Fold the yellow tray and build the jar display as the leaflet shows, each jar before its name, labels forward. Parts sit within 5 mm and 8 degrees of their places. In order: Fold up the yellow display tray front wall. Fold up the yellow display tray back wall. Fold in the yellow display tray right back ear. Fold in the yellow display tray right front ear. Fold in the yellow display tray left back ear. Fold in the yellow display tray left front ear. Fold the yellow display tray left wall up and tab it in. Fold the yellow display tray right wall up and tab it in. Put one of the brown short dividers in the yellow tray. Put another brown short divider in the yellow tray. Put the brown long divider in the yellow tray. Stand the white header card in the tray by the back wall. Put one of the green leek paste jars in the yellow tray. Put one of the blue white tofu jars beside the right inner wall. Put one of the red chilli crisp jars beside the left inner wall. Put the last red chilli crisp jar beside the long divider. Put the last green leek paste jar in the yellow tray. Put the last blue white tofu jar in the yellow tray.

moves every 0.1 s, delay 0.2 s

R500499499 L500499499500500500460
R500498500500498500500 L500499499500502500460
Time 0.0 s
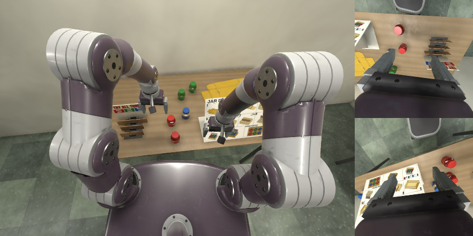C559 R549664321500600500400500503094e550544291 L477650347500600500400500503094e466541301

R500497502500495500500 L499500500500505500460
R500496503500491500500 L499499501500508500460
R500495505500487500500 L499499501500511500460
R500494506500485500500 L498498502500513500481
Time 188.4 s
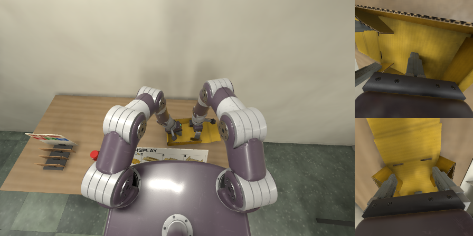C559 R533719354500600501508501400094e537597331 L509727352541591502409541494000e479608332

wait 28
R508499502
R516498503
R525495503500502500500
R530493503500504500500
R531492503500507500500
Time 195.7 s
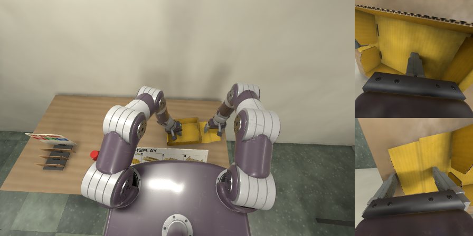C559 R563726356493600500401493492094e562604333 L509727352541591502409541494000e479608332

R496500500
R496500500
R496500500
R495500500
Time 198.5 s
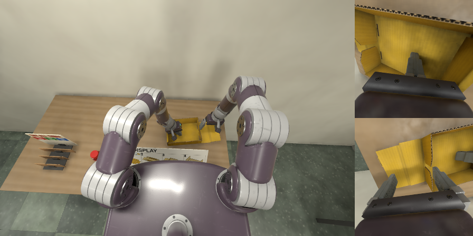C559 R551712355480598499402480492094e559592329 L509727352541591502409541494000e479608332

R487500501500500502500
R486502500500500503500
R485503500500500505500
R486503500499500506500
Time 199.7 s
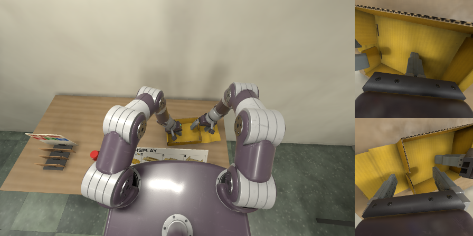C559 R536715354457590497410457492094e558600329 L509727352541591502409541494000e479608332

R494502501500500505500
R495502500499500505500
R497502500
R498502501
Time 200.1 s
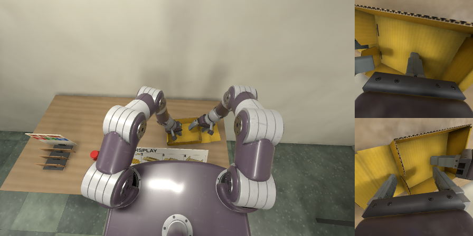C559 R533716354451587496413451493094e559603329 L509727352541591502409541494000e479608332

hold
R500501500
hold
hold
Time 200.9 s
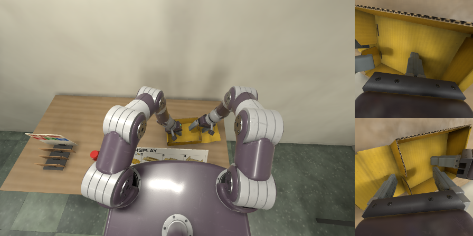C559 R536716354451587497413451493094e561603329 L509727352541591502409541494000e479608332

R531495503500500491500
R533497503500500489500
R531501503500500488500
R529505504501500486500
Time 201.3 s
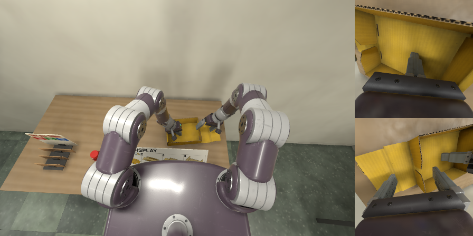C559 R549714355462592498408462492094e565598328 L509727352541591502409541494000e479608332

R524511503501500485500
R520516503501500484500
R515520502501500485500
R509521502501500487500
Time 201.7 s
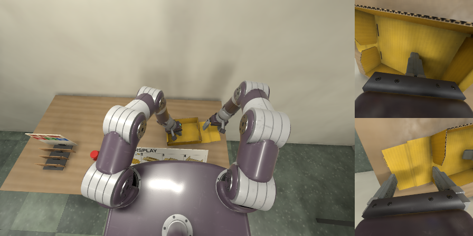C559 R560718356481598499402481492094e565598330 L509727352541591502409541494000e479608332

R503518501
R500513500
R499507500
hold
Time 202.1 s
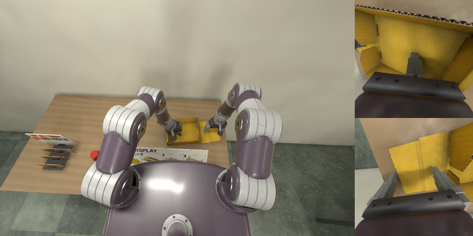C559 R563726356492600500401492492094e563604332 L509727352541591502409541494000e479608332

hold
hold
R499501501
R499502501
R499502501
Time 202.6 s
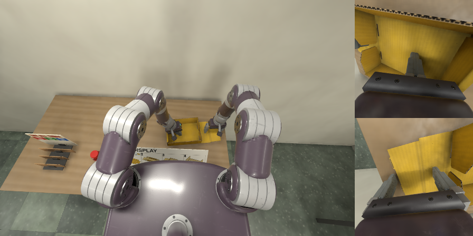C559 R563726356493600500401493492094e563604332 L509727352541591502409541494000e479608332

hold
R500501500
R500502500
hold
R500503500
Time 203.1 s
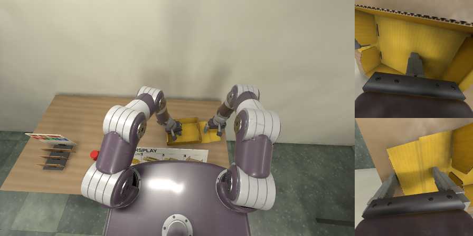C559 R563727357493600500401493492094e563605332 L509727352541591502409541494000e479608332

R500504500500500500500
hold
R500504500
L499512498
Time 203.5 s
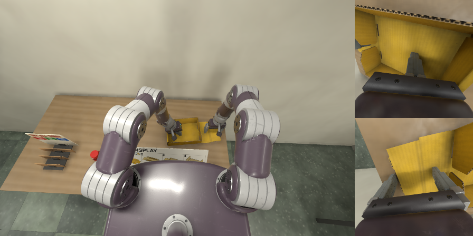C559 R563727357494600500400494492094e562605333 L509727352541591502409541494000e479608333

hold
hold
R498503500
R497502500
R495502499
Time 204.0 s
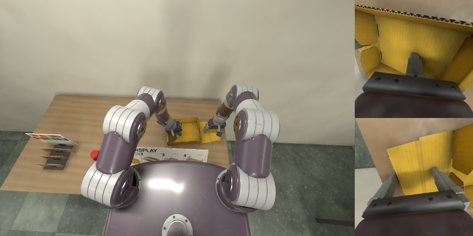C559 R563727357494600500400494492094e562605333 L509727353541591502409541494000e479609333

R494502499
R494502500
R494502501
R495502501
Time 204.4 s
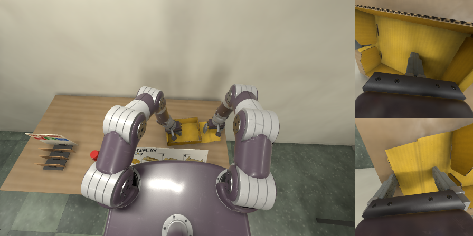C559 R561727357494600500400494492094e561605333 L509727353541591502409541494000e478608333

hold
R495502501
hold
hold
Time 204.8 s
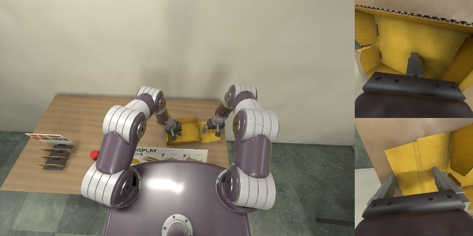C559 R561727357495600500400495492094e560605333 L508727353541591502409541494000e478608333

R495500501
R495498501
R495496500
R495495500
R494495500
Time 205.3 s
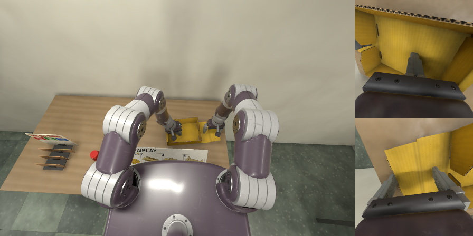C559 R561727356494600500400494492094e560604333 L508727352541591502409541494000e478608332

R494494500
R493493500
R492492500
R491491499
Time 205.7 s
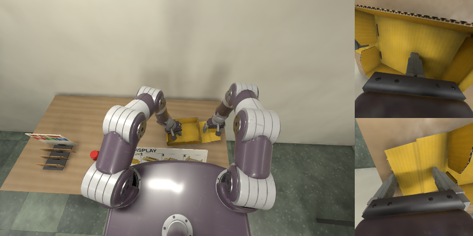C559 R560724356494600500400495492094e560601332 L508727352541591502409541494000e478608333

R491492499
R492496499499500503500
hold
hold
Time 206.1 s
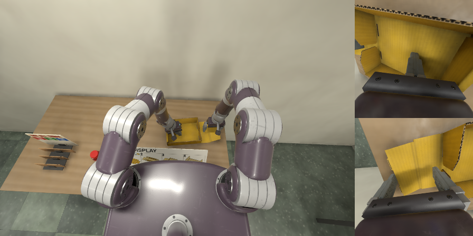C559 R559720356495600501400495492094e559598332 L508727352541591502409541494000e478608333

R492497499499500504500
R490493500499500505500
R489492500499500506500
R489491500499500507500
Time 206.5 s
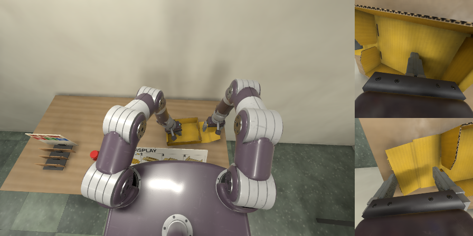C559 R558719356493600501401493492094e559596331 L508728352541591502409541494000e478608333

R489491499499500507500
R489493499499500506500
R488494499
R487495499499501503500
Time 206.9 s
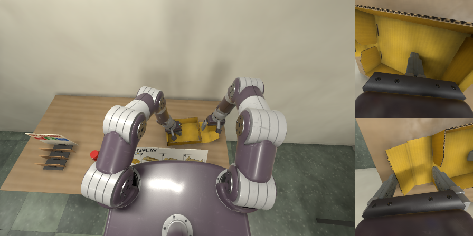C559 R556714356486599500401486491094e560593330 L509727353541591502409541494000e478608333

R487496500
R487498500
R486500500499500503500
R485501499499500504500
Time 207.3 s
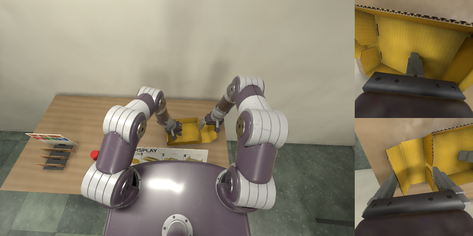C559 R552711356484599500402484492094e557591329 L509727353541591502409541494000e478608333

R484502499499500505500
R484504499499500506500
R489505500
hold
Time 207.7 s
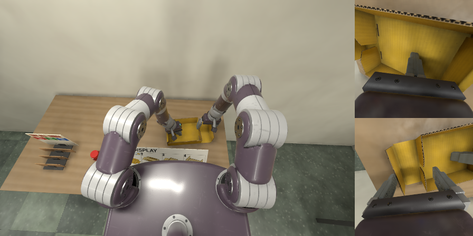C559 R546710355481598499402481492094e555591329 L509728353541591503409541494000e479609333

hold
hold
hold
R506502501500500504500
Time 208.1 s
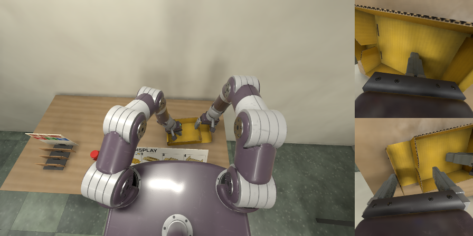C559 R545710355480598499402480492094e555591329 L509727353541591503409541494000e479609333

R513500502500500506500
R518499503499500510500
R521498503499500512500
R523499502499500514500
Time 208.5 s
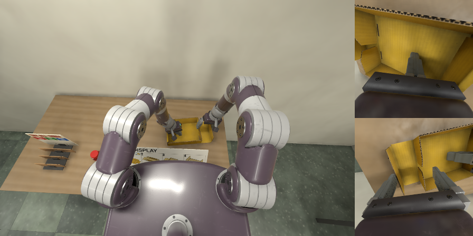C559 R549710355473596498404473492094e561592328 L509727352541591502409541494000e479608333

R522501502499500514500
R520504502499500514500
R517506503499500514500
R510509501499500513500
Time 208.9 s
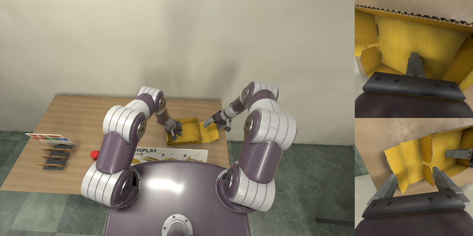C559 R559710356453588497412453493094e574599327 L509727352541591502409541494000e478608332

R502510500499500511500
R494508500499501507500
R489505500500501503500
R491502500500500501500
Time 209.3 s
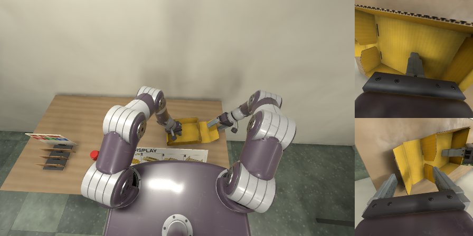C559 R560714356439579495421439494094e580609326 L508727352541591502409541494000e478608332

hold
hold
hold
R494497500
R489495500
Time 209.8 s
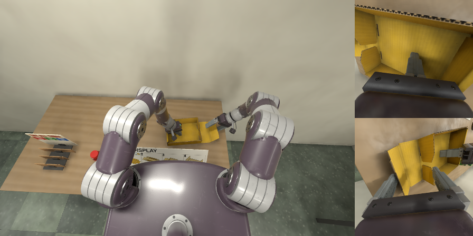C559 R558714356439579495421438493094e580609327 L509727352541591502409541494000e478608332

R487494501500500499500
R488494500500500498500
R487495500500500496500
R485497500500500494500
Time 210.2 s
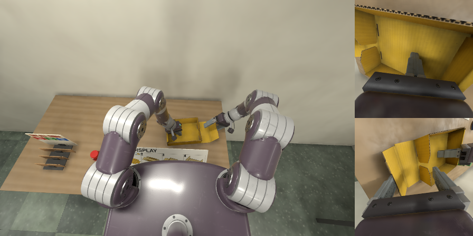C559 R555712356440580496421439493094e577605327 L509727352541591502409541494000e479608333

R484499500501500493500
R484501499501500493500
R484503499500500494500
R485505500500500494500
